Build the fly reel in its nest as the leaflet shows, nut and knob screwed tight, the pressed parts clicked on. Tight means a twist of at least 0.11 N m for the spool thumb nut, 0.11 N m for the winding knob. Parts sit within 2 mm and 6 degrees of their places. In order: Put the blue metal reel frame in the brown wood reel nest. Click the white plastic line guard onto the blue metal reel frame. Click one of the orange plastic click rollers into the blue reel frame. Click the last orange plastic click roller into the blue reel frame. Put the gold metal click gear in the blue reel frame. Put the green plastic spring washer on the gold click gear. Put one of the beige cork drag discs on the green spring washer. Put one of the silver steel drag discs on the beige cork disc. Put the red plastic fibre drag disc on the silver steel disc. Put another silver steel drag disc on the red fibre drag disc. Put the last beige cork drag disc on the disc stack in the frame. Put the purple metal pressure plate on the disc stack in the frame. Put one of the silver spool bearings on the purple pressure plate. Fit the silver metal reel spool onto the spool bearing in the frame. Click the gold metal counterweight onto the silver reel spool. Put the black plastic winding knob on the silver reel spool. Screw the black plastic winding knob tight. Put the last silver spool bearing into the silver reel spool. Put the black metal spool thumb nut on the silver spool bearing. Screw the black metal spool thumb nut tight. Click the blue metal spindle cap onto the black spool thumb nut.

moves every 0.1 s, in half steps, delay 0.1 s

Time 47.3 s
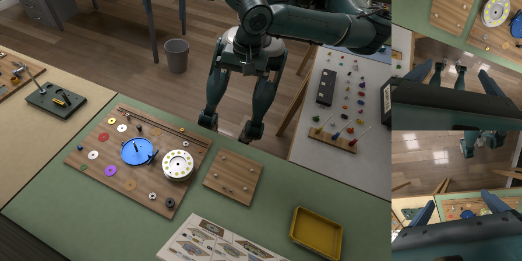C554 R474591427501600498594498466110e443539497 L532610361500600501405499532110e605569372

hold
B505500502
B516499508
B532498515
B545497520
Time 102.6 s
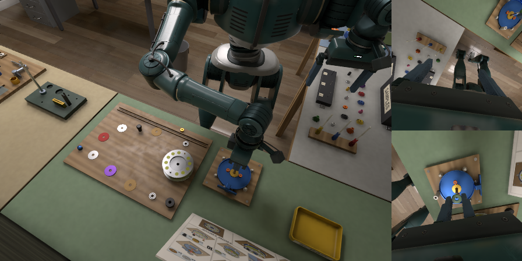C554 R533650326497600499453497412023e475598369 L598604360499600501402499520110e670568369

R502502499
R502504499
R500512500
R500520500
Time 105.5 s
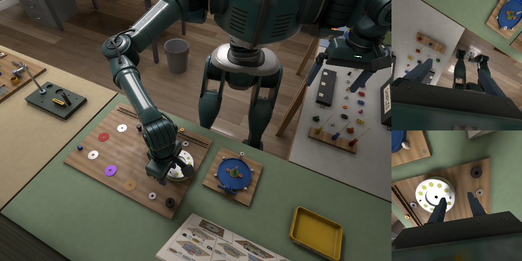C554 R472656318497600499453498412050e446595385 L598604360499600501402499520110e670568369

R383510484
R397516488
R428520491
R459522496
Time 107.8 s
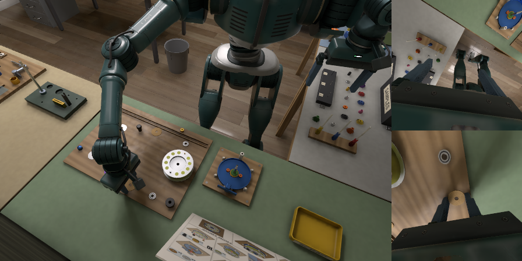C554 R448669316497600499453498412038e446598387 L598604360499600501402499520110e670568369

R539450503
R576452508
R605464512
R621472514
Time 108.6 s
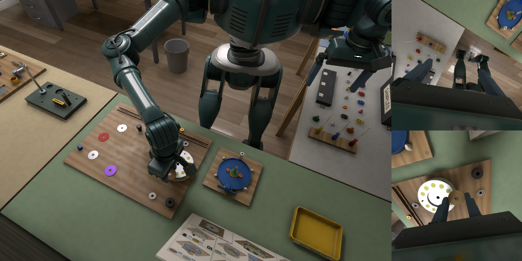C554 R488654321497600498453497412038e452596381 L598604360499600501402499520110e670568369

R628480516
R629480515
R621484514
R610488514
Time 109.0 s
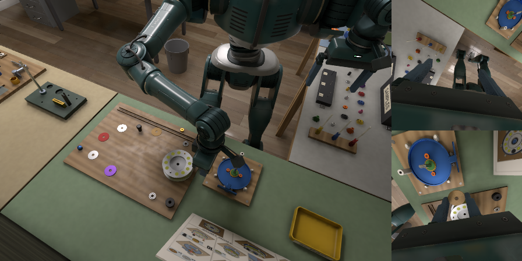C554 R516650324497600499453497412038e466596372 L598604360500600501402499520110e670568369

R586496510
R556506507
R530508504
hold
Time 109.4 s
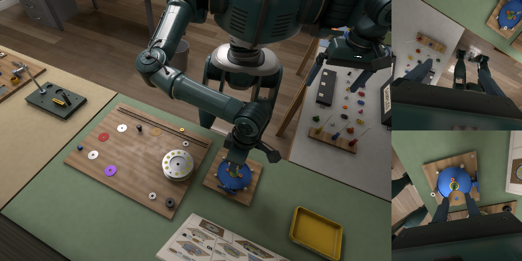C554 R532650326497600499453498412038e475596369 L598604360499600501402499520110e670568369

R501502502
hold
hold
hold
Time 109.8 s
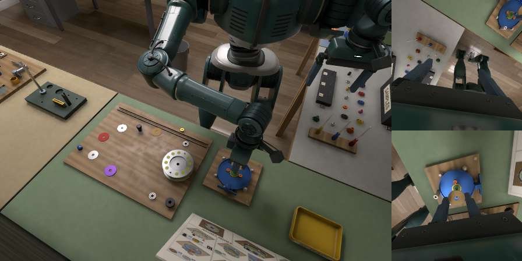C554 R533650327497600499453498412038e475596369 L598604360499600501402499520110e670568369

R499508498
R499518498
R502532499
R502542499
R500548500
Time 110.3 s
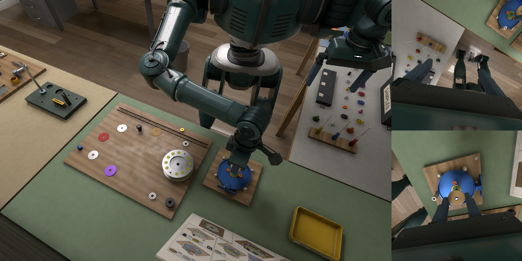C554 R533655326497600499453498412038e476599369 L598604360499600501402499520110e670568369

R500546500
R500542497
R502524499
R500510500
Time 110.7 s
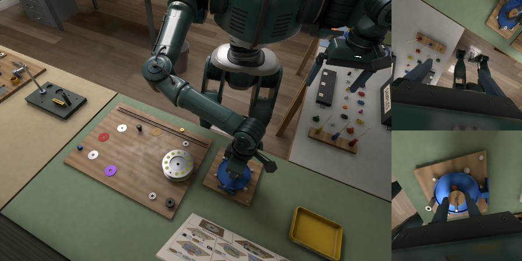C554 R533664326497600499453498412038e477603370 L598604360499600501402499520110e670568369

R500504500
hold
hold
R500500500500500500514
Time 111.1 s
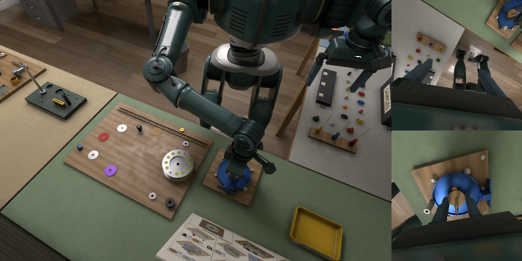C554 R533665326497600499453498412038e477603370 L598604360499600501402499520110e670568369

R500500500500500500509
hold
hold
R498496501
R488478505
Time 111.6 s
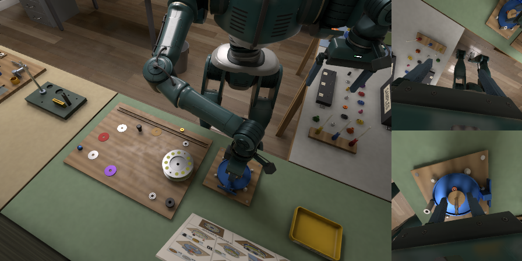C554 R533665326497600499453498412047e477603370 L598604360499600501402499520110e670568369

R474460512
R443460526
R412472539
R393488548
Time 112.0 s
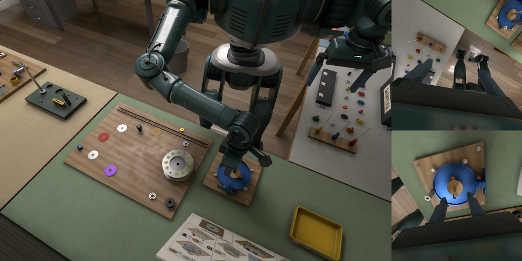C554 R524658330497600498453497412047e463600375 L598604360499600501402499520110e670568369

R386498551
R383502554
R383500554
R380500554
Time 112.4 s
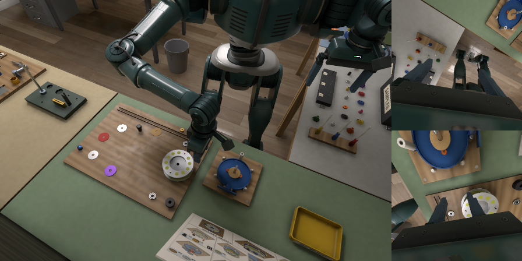C554 R499657341497600498453497412047e442598391 L598604360499600501402499520110e670568369

R380500554
R381500555
R381500555
R384500555
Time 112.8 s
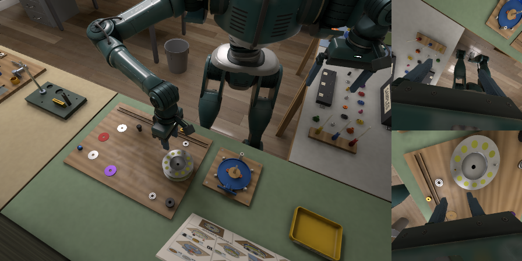C554 R473657353497600498453497412047e427593412 L598604360499600501402499520110e670568369

R384500555
R387500553
R387500553
R397504546
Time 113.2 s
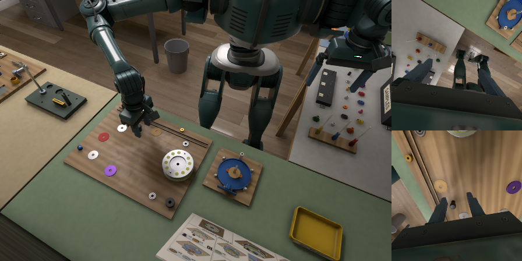C554 R448657365497600499453498412047e421585433 L598604360499600501402499520110e670568369

R412512539
R441518527
R466520516
R485514507
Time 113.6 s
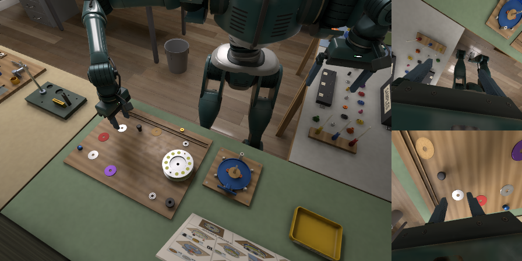C554 R431660372498600499454498411047e420582441 L598604360499600501402499520110e670568369

hold
hold
hold
R500520497
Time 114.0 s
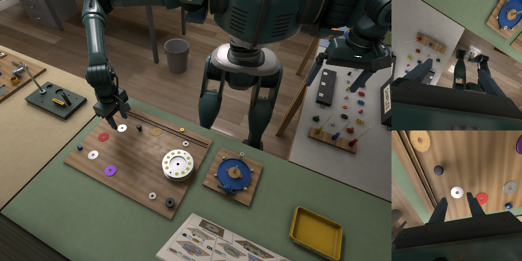C554 R430661373497600499453498412047e420582441 L598604360499600501402499520110e670568369

R500538497
R499540498
R499530498
R498516501
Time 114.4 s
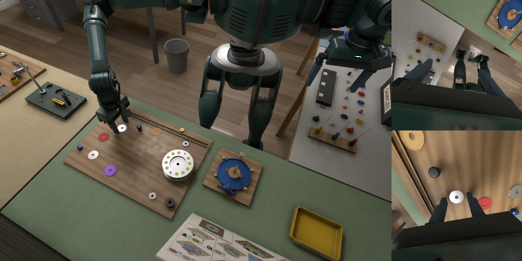C554 R430668373497600499453498412047e420585439 L598604360499600501402499520110e670568369

R500506500
hold
hold
R500500500500500500476
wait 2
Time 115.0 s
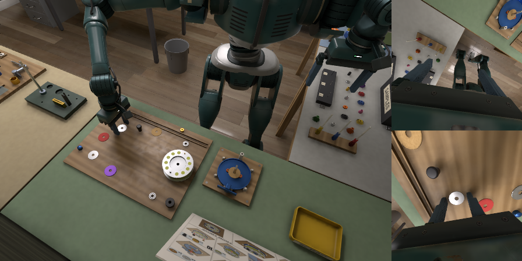C554 R430669373497600499453498412041e420585439 L598604360499600501402499520110e670568369

hold
hold
hold
R503488497
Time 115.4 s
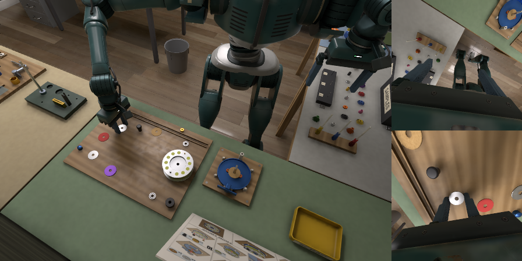C554 R430669373497600499453498412034e421585439 L598604360499600501402499520110e670568369

R513466494
R537454484
R567458471
R592468457
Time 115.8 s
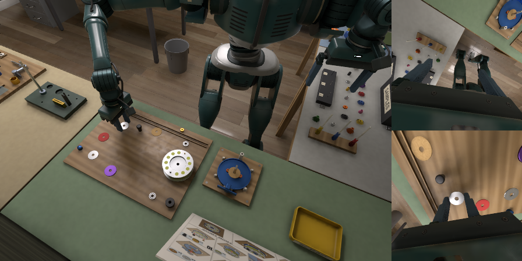C554 R438661369497600499453497412034e421585436 L598604360499600501402499520110e670568369

R610476450e513524423
R616482447e519524412
R620482446
R616484447
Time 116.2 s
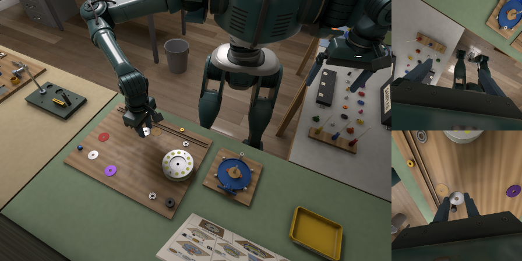C554 R463656358497600499453498412034e425591418 L598604360500600501402499520110e670568369

R617484446
R619484445
R619484445
R617484446
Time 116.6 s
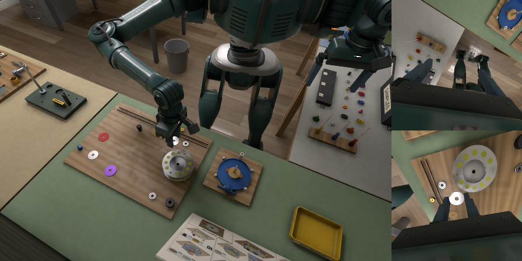C554 R489653346497600499453498412034e437596396 L598604360500600501402499520110e670568369

R619484448
R619486448
R617486446499500498500
R608490451
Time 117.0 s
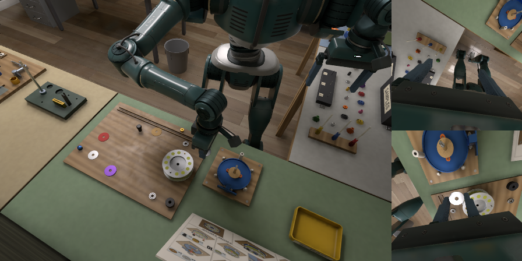C554 R514649335497600499453498412034e457597377 L598604360500600501402499520110e670568369

R600494456
R579502466
R550510478
R525510486
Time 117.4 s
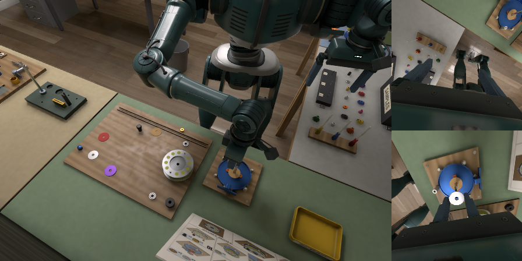C554 R532650327497600499453498412034e474597369 L598604360500600501402499520110e670568369

R508506493
R502502499
hold
hold
R499502498
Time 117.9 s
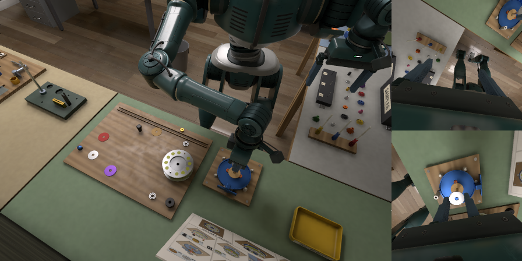C554 R533650326498600499453498412034e475597369 L598604360499600501402499520110e670568369

R499504498
R500510500
R500518500
R500530500
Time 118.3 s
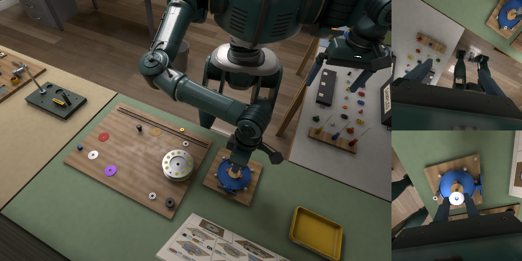C554 R533653326498600499453498412034e475598369 L598604360499600501402499520110e670568369

R500540500
R500544500
R500544500
R500534500
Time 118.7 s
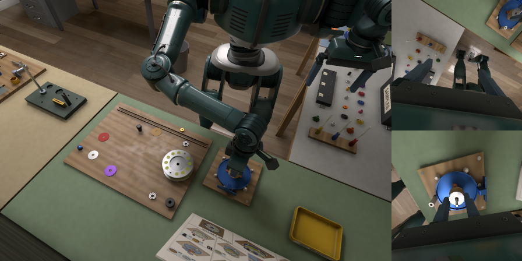C554 R533662326498600499453498412034e476602370 L598604360499600501402499520110e670568369

R500520500
R500510500
hold
hold
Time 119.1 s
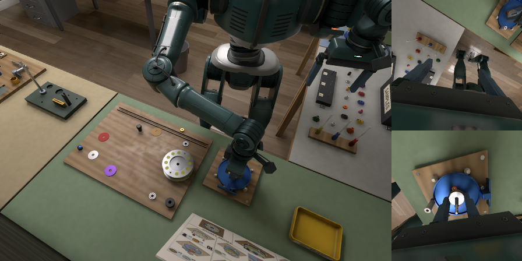C554 R533664326498600499453498412034e477603371 L598604360499600501402499520110e670568369

R500500500500500500516
hold
hold
hold
R489492502
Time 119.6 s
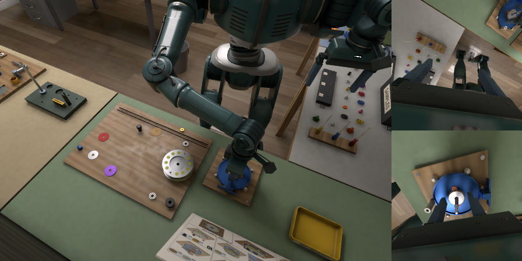C554 R533664326498600499453498412050e477603371 L598604360499600501402499520110e670568369

R470476508
R439470518
R407476530
R384488537
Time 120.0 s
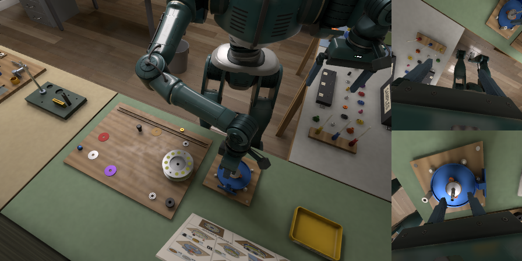C554 R523660329498600498453497412050e464601375 L598604360499600501402499520110e670568369

R374496538
R368498540
R369498542
R371500543
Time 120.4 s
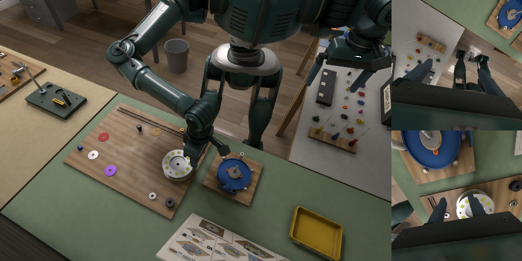C554 R496658337498600498453497412050e442598391 L598604360499600501402499520110e670568369

R371502540
R372502539
R371500540
R368500543
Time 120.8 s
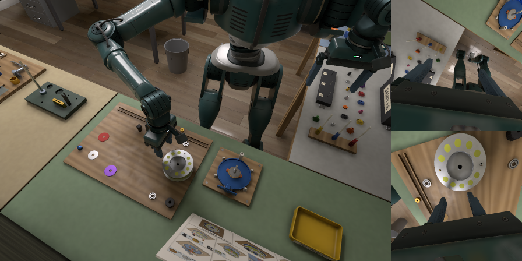C554 R467659346498600498453498412050e428593410 L598604360499600501402499520110e670568369

R370498539
R370498539
R374500540
R380500538
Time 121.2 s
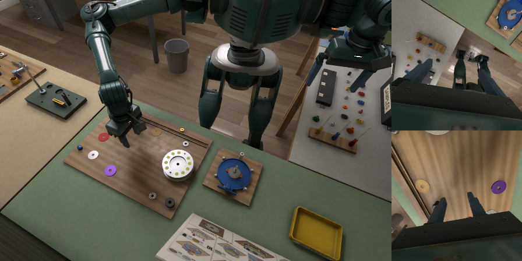C554 R439658355498600499453498412050e422588426 L598604360499600501402499520110e670568369

R391504533
R416510525
R445514516
R471512509
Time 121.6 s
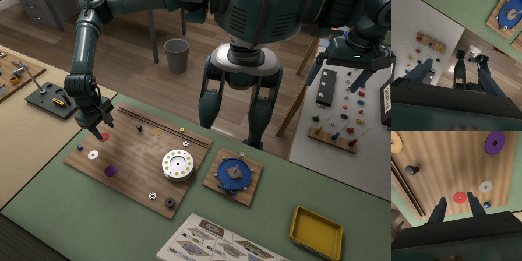C554 R417660362498600499453498412050e421586432 L598604360499600501402499520110e670568369

hold
hold
hold
R500518497
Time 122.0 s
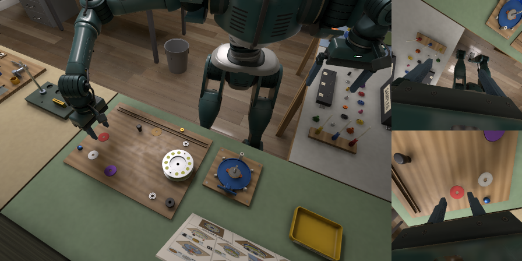C554 R415661363498600499453498412050e421586433 L598604360499600501402499520110e670568369

R502536496
R502540496
R502532499
R500516500
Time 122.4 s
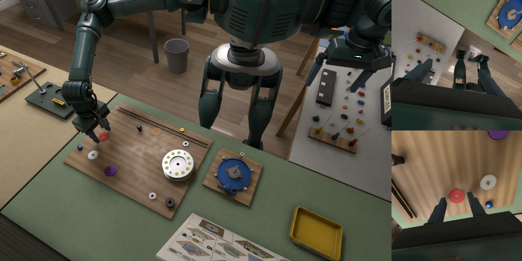C554 R415668362498600499453498412050e422589430 L598604360499600501402499520110e670568369

hold
R500500500
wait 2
R500500500501500502477
hold
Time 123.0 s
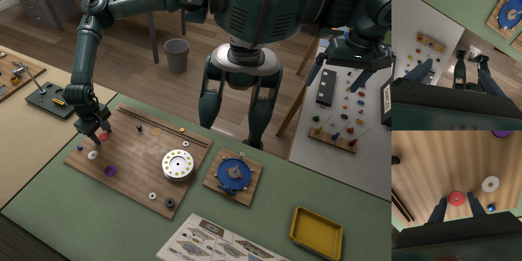C554 R415669362497600499453498412050e422589430 L598604360499600501402499520110e670568369

R500500500500500500500
hold
R503498500
R519480494
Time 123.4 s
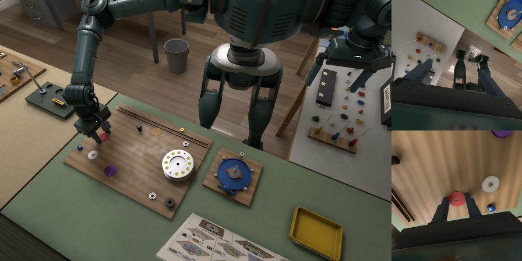C554 R415669362497600499453498412038e422589430 L598604360499600501402499520110e670568369

R541462486e498484494
R573460477e501492483
R601468470e505502469
R619478463
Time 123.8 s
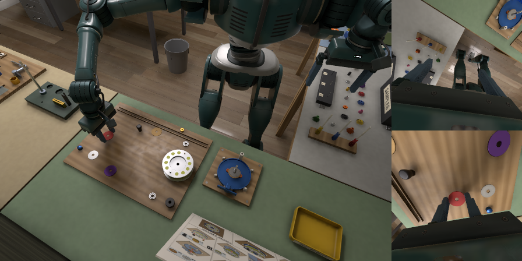C554 R427662358497600499453498412038e422587427 L598604360499600501402499520110e670568369

R628480458
R629482460
R629484460
R632484460
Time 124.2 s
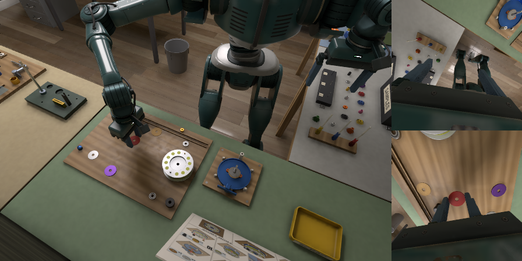C554 R455658350497600499453498412038e427592412 L598604360500600501402499520110e670569369

R629482460
R632482460
R632482460
R632482460
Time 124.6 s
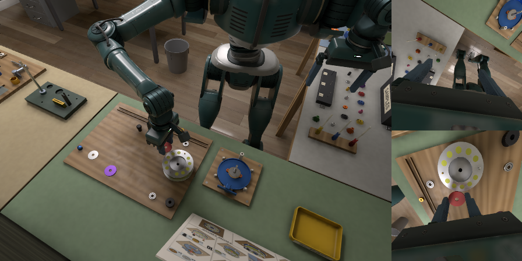C554 R484654341497600499453498412038e439596393 L598604360500600501402499520110e670568369

R631482458
R630484461
R629484463
R617488465
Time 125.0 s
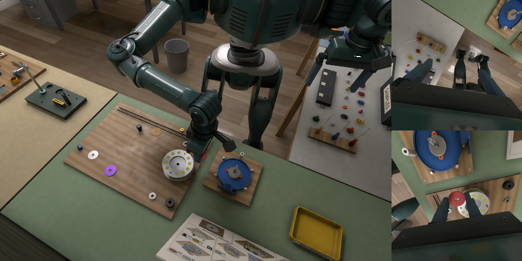C554 R512650333497600500453498412038e460597376 L598604360500600501402499520110e669568369

R603494469
R574502478
R546508486
R519508494
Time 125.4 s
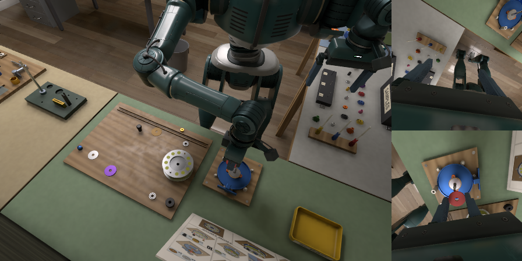C554 R532649327497600499453498412038e475596369 L598604360500600501402499520110e670568369

R504504499
hold
hold
hold
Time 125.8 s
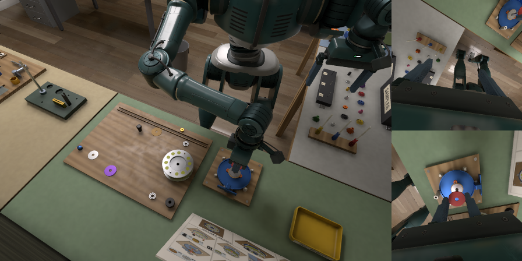C554 R533650326497600499453498412038e475596369 L598604360499600501402499520110e670569369

R502502499
R502506499
R502512499
R500518500
R500528500
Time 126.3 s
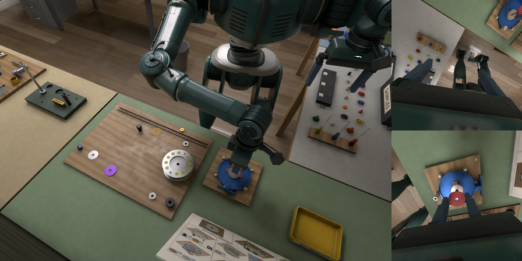C554 R533653326497600499453498412038e476597369 L598604360499600501402499520110e670569369

R500538500
R501542502
R500542500
R499532498
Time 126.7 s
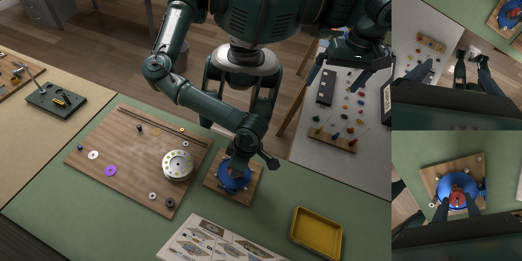C554 R533661326497600499453498412038e477601370 L598604360499600501402499520110e670569369

R500520500
hold
hold
hold
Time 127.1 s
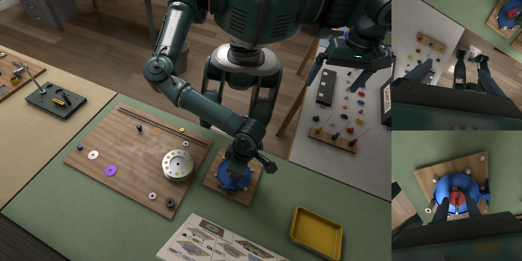C554 R533664326497600499453498412038e477602370 L598604360499600501402499520110e670569369

R500500500500500500514
R500500500500500500509
hold
hold
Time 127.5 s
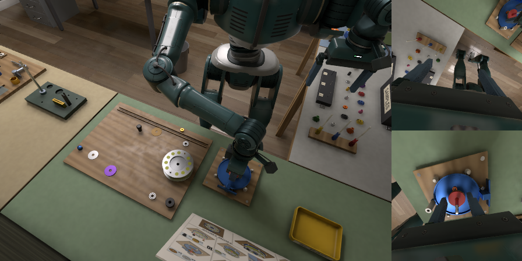C554 R533664326497600499453498412047e477602370 L598604360499600501402499520110e670569369

R493488501
R479466503
R450458506
R410470512
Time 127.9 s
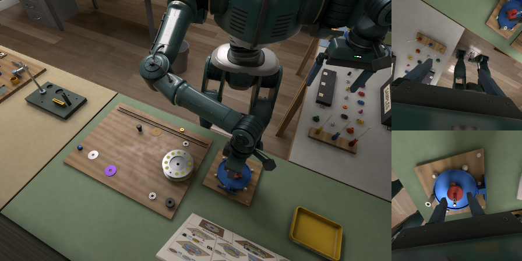C554 R528658327497600499453498412047e472600371 L598604360499600501402499520110e670569369

R381486516
R367498517
R365502519
R365504519
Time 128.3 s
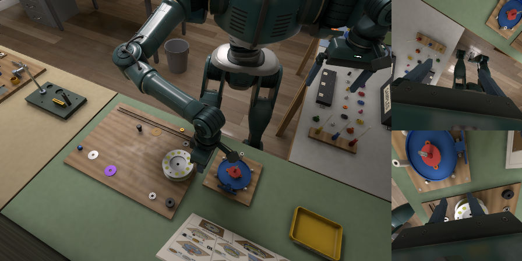C554 R500657330497600499453498412047e451598382 L598604360499600501402499520110e670569369

R363504518
R364504520
R361502520
R364502520
